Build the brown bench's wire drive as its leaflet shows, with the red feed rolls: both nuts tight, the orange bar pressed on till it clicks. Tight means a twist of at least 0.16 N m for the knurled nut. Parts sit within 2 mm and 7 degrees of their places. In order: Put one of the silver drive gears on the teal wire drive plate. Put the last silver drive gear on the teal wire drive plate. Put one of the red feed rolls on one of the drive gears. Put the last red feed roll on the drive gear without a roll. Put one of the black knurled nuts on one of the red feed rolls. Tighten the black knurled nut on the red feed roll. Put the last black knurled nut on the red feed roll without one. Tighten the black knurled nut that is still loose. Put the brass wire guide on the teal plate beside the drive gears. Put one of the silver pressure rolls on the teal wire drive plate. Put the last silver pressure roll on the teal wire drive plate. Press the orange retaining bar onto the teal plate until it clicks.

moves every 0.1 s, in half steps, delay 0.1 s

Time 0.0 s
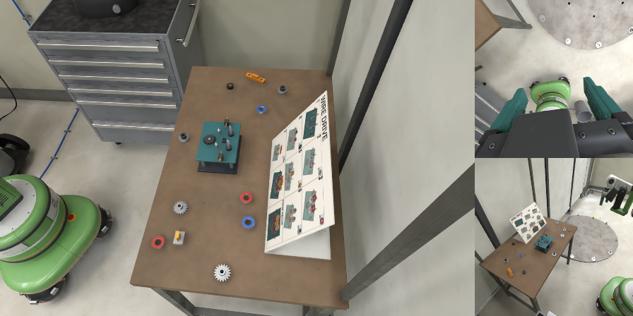C556 R354658278500600500450500413094e277626268

hold
B501501501
B504504503
B509507506
B513510510
B516514513
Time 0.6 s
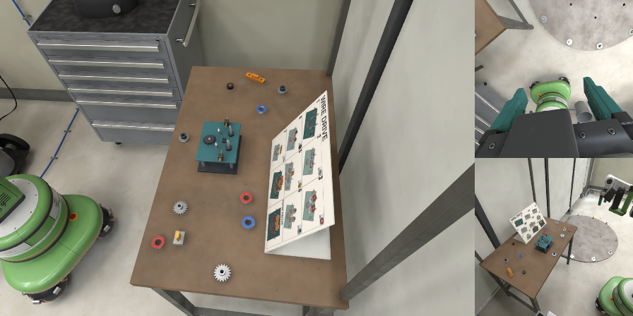C556 R360658281500600500452500412094e281626269

B520518516
B524521519
B528523522
B531526524
B533529526
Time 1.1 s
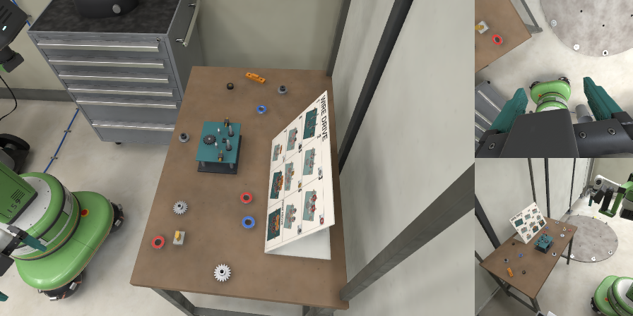C556 R385658294500600500458500409094e305626276

B535531528
B537532529
B538533530
B539534531
B540534531
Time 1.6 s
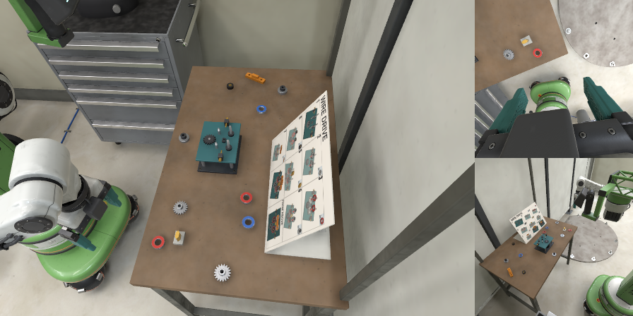C556 R421658319500600500468500405094e343626292

R500500500 B540534531
B539534531
B537534530
B536532528
B535530527
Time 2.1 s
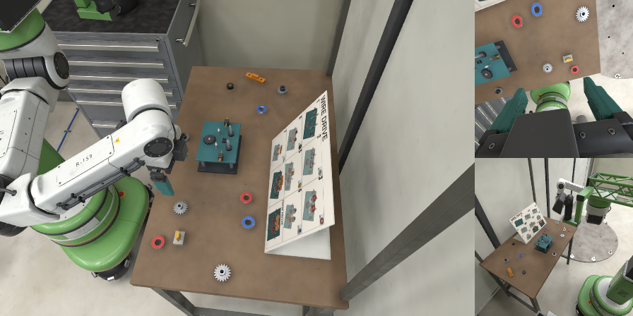C556 R457658350500600500480500402094e383626314

B533528526
B530526523
B526523521
B523520518
B520517515
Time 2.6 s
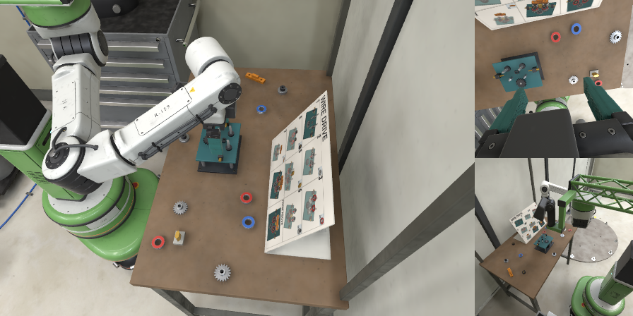C556 R482658377500600500489500401094e413626335

B516513513
B512509509
B507506506
B503503503
hold
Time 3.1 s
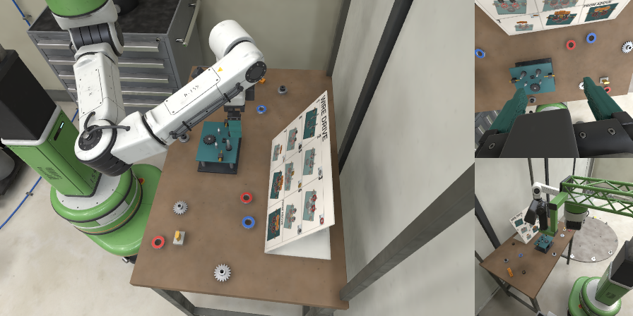C556 R492658388500600500492500400094e426626345

hold
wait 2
R500500500
Re498498499
Re497494501
hold
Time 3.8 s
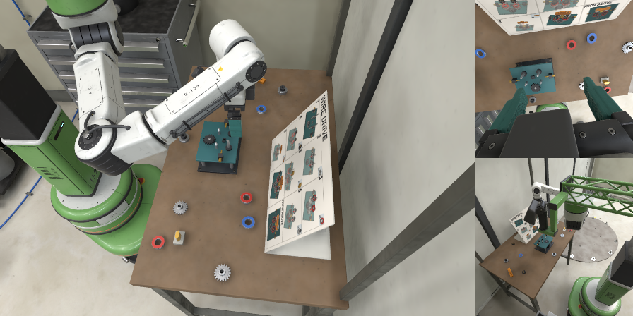C556 R492658388500600500492500400094e426626345

R500502500e496490500
Re494488500
Re493480502
Re493484502
Re493484502
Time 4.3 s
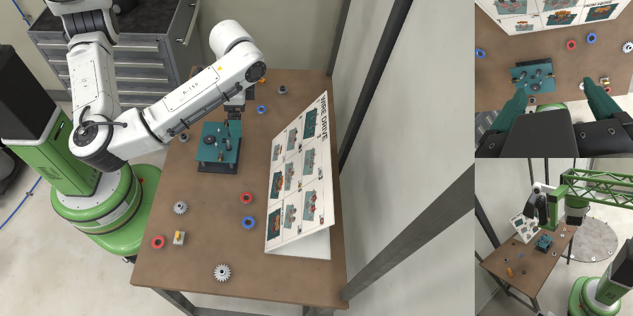C556 R492658388500600500492500400094e425623345

Re493484502
Re493484502
Re493484502
Re493484502
Re495486502
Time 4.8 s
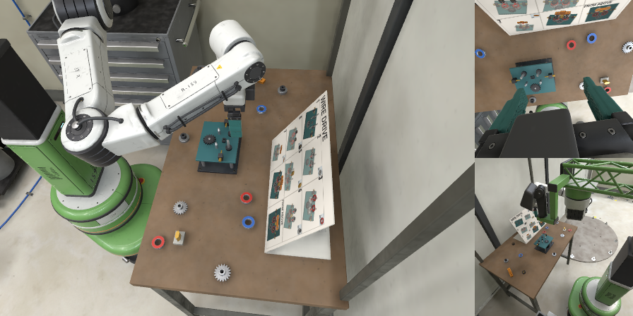C556 R492658388500600500492500400094e423619346

Re495488502
R500498500
Re497492501
hold
hold
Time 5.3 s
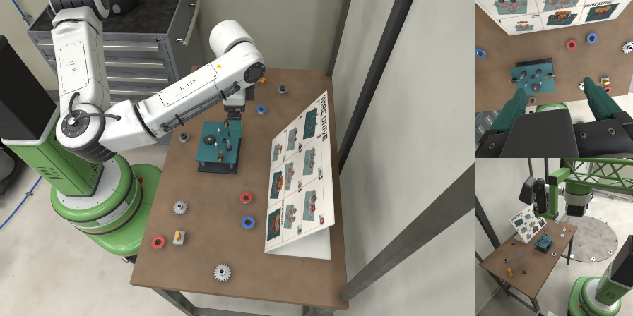C556 R492658388500600500492500400094e422616346

hold
hold
hold
hold
R489508496e487488495
R475520492e468476487
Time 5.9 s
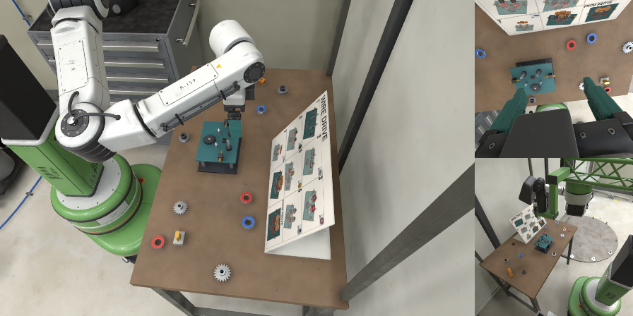C556 R491659388500600500492500400094e422615346

R460536486e452474485
R448550479500504500500e438490488
R435560474500508500500e421514492
R427566471500512500500e410532499
R425570472500516500500e405540505
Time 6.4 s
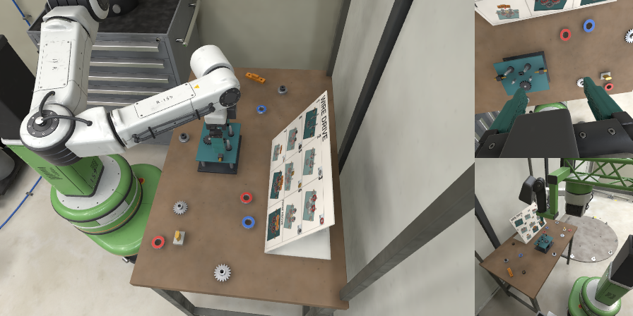C556 R478671382500600500488500401094e408613343

R425572472500518500500e405538512
R426572471500520500500e405536518
R424570470500520500500e407530523
R425570472502520501500e409530529
R425570472500520500500e414526533
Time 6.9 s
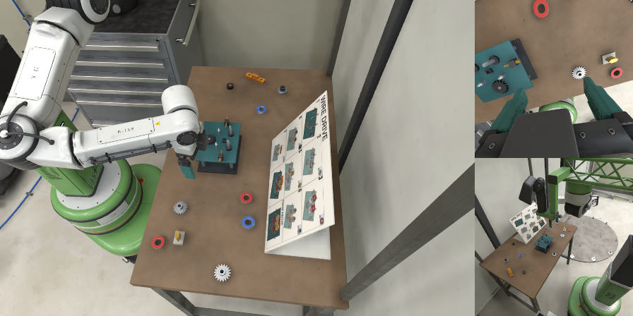C556 R458691375500600500471500404094e382623347

R427568471500518500500e417524536
R431564473500516500500e425520537
R441556476499512502500e440516532
R451546483499510502500
R467532487500506500500
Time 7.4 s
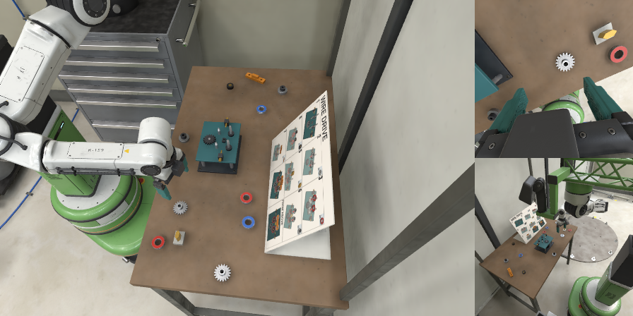C556 R440708368500600500458500409094e362629357

R478520491500504500500
R487510495
hold
hold
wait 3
R502498501
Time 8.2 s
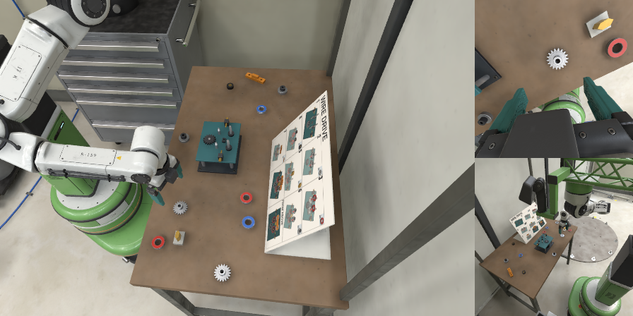C556 R436712366500600500455500411094e357629360

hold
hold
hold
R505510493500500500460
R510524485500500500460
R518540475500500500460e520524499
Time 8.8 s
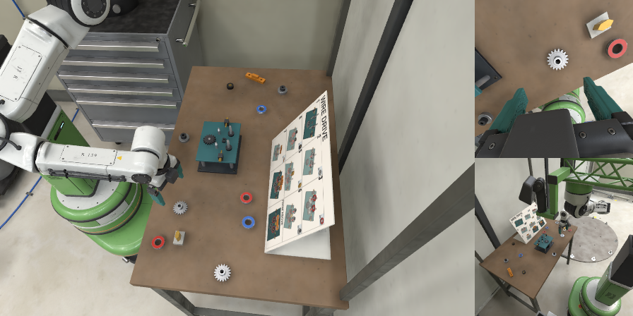C556 R436712366500600500455500411094e358630359

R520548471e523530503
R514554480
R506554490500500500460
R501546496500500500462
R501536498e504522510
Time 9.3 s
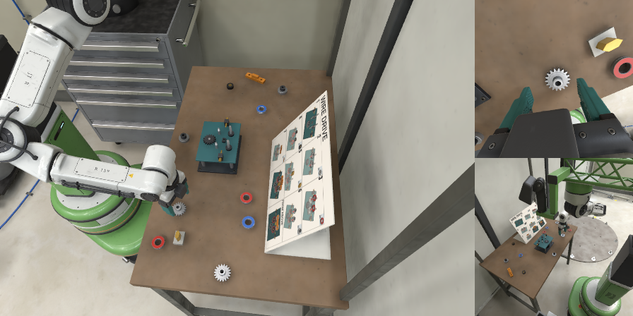C556 R440725361499600500455500411069e363636360

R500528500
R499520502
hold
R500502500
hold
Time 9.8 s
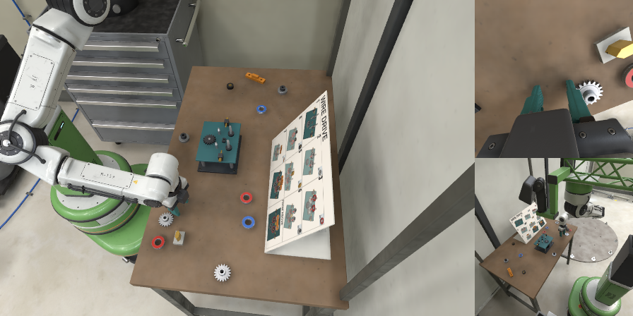C556 R440732361500600500455500411040e365640361

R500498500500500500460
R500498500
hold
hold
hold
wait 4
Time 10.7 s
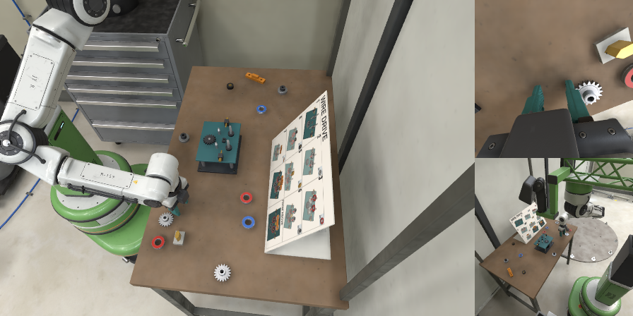C556 R440732360500600500455500411033e365640361

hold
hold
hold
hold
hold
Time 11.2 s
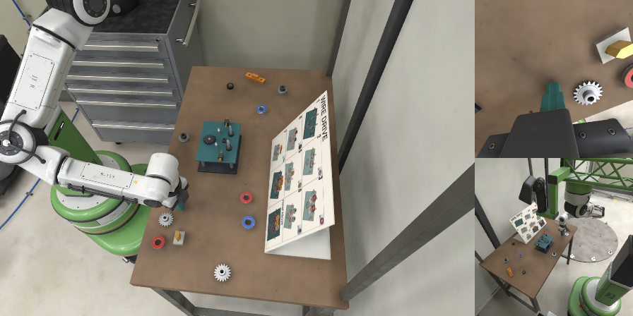C556 R440732360500600500455500411000e365640361

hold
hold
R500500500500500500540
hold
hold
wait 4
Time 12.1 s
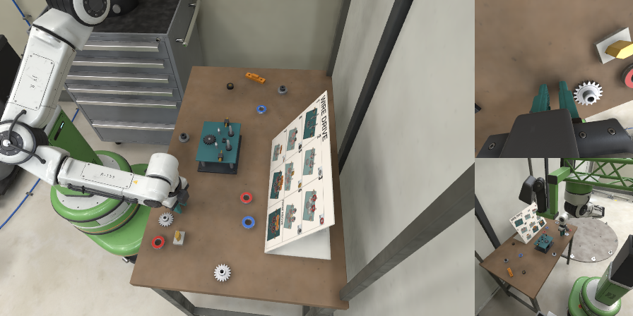C556 R440732360500600500455500411024e365640361

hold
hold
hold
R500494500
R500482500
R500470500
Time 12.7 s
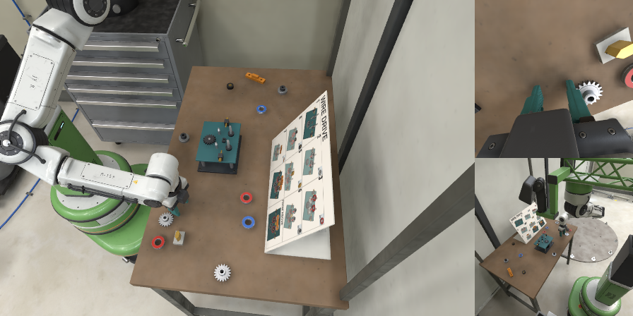C556 R440732361500600500455500411040e365640361

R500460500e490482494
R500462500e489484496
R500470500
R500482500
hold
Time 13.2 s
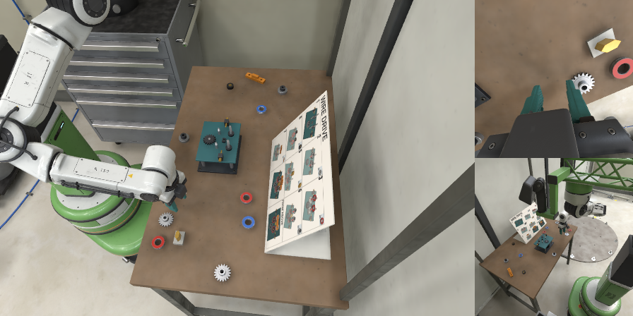C556 R440723360500600500455500411040e363635359

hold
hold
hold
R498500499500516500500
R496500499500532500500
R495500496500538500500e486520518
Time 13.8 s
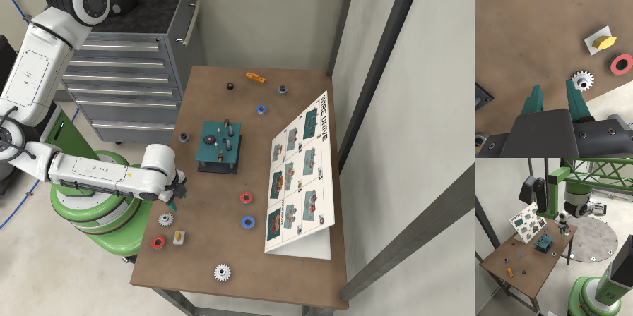C556 R440722360500600500448500414040e363635359

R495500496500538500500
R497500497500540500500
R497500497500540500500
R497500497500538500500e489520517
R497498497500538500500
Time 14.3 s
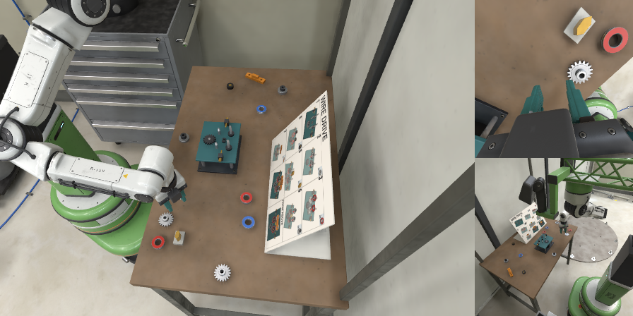C556 R439722359500600501421500438040e360640363

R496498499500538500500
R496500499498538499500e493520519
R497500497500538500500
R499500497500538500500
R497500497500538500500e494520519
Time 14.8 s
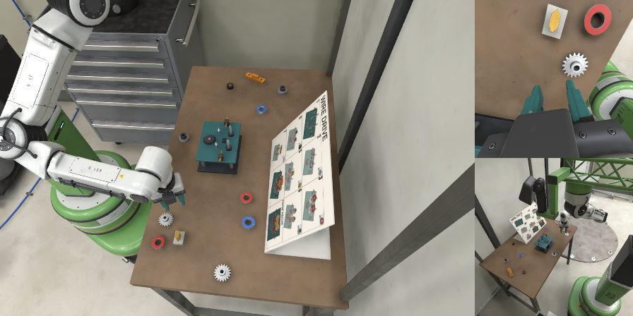C556 R438722359500600501405500470040e358645368

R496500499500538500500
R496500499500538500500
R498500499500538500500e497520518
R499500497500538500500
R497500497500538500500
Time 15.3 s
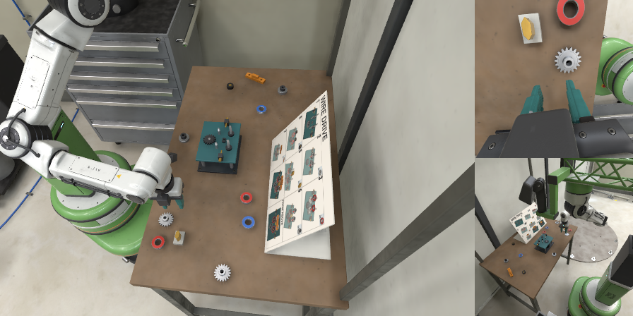C556 R437722358500600501400500505040e357650373

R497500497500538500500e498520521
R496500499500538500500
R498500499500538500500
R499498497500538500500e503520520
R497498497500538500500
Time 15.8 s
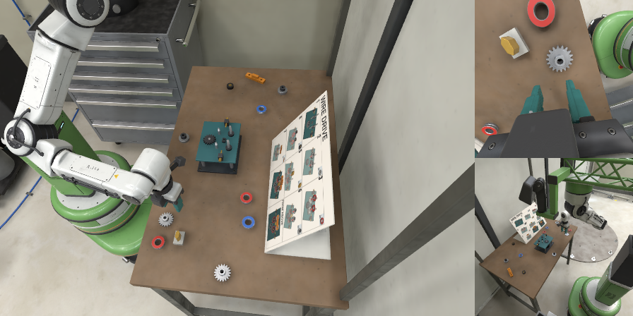C556 R437722357501600500408501540040e357655378

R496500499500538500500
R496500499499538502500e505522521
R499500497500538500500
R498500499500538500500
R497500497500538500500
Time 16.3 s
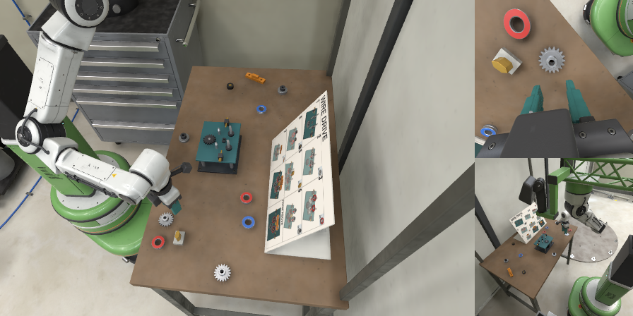C556 R436722357501600500428500570040e357661384

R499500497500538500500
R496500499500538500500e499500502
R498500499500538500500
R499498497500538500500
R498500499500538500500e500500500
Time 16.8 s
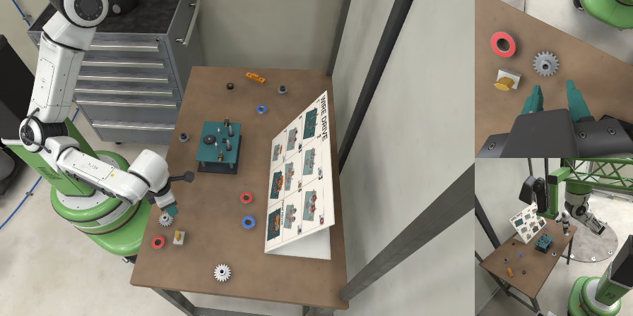C556 R435723356501600500457500591040e358663386

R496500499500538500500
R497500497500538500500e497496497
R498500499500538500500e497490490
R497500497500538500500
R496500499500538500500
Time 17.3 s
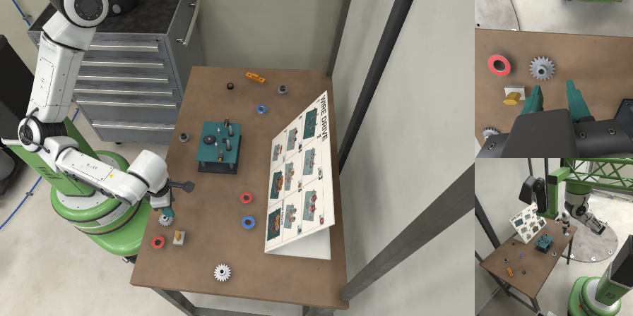C556 R435723356501600500492500600040e357662386

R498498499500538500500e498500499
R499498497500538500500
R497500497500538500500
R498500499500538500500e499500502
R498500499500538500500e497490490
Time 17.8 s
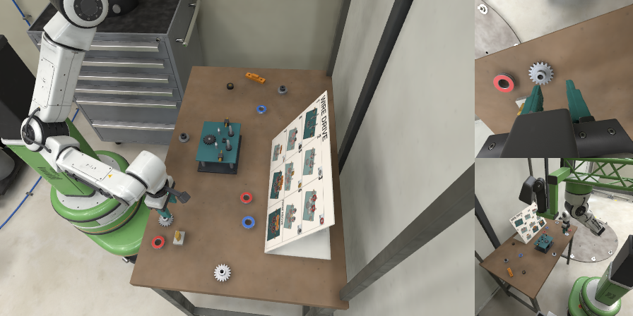C556 R434723355501600500528500596040e357664388

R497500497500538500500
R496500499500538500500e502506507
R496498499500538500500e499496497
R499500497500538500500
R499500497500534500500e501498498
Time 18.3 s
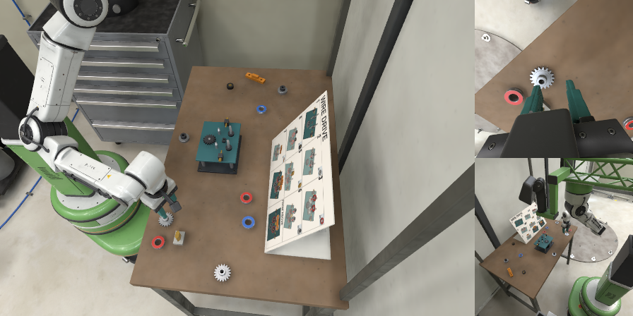C556 R434722354501600500560500580040e357663387

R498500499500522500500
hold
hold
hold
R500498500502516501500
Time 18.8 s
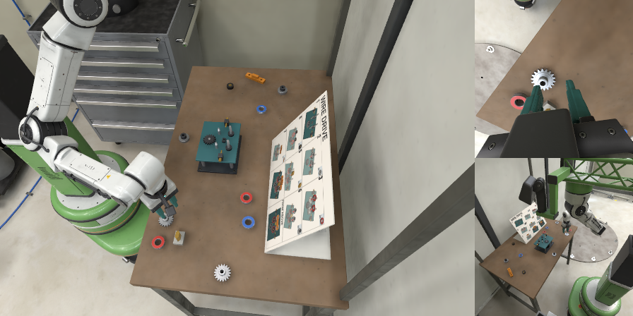C556 R433723354501600500570500572040e357663387

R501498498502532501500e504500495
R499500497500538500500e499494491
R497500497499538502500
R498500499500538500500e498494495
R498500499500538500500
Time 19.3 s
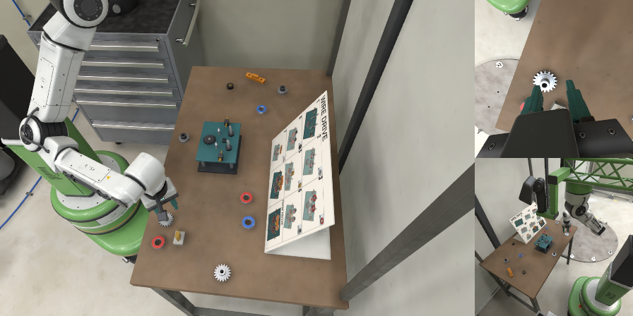C556 R433723354500600500588500548040e357663387

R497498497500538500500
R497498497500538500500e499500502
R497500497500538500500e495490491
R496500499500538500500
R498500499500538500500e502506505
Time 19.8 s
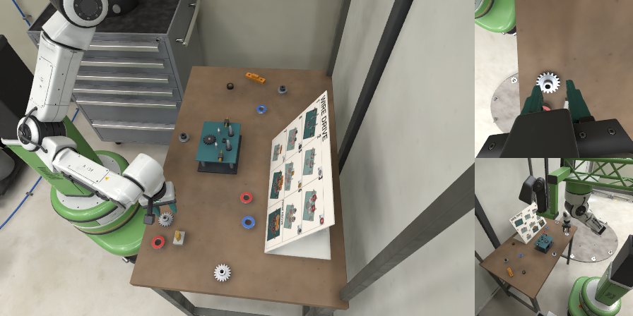C556 R432723353500600500599500515040e356662387

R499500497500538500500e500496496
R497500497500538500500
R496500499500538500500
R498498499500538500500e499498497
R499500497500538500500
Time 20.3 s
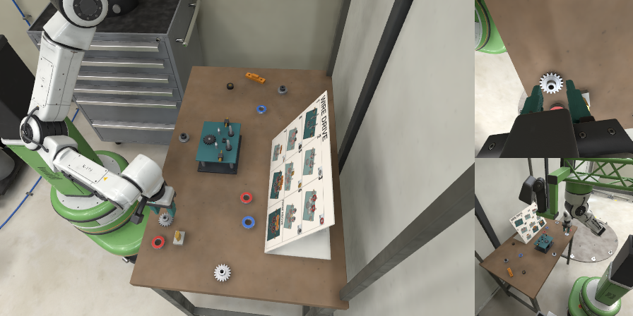C556 R432723353500600500598500479040e357663388

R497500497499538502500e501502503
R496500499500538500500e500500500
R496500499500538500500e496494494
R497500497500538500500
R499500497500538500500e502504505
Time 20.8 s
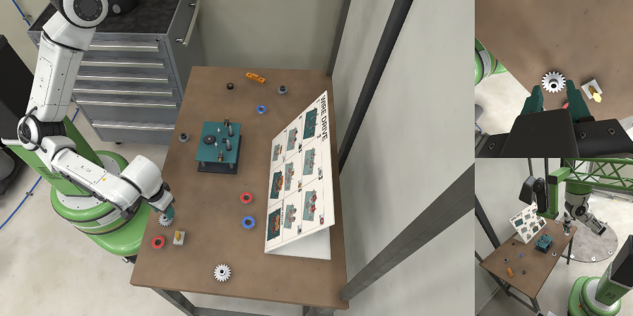C556 R431723352500600500584500446040e356662387

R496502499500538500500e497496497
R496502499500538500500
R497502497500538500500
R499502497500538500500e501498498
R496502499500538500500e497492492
